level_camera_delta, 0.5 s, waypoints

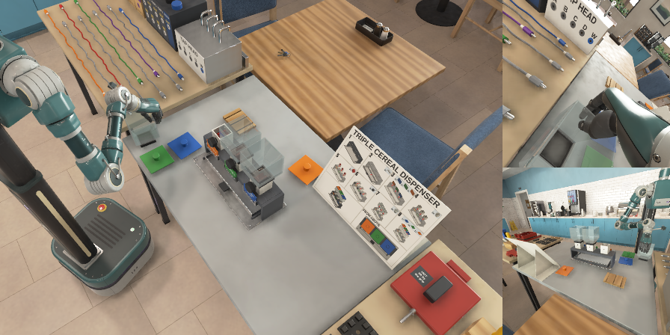R -409 1220 1116, 0 100 1, 79 0 62, 1, tips 15 39 125, 21 55 126, 4 53 125, -13 52 122, -28 53 110. Base. Camera 1320, 0 82 58, 100 0 0

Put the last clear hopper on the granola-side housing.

R502482501486498520499t501515496i499493497m500500499r500496499l500498500 B500500500
